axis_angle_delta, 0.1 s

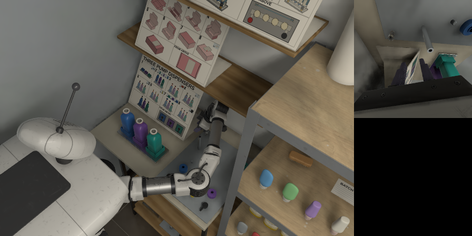R 807 -7 131, -9 44 -89, -94 -33 -6, 34. Base. Camera 5 -603 1423, 46 43 -78, 67 -74 -1

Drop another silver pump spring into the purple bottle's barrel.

position: 4.1 -2.1 -1.7; rotation: 0.15 0.40 0.90 5.1
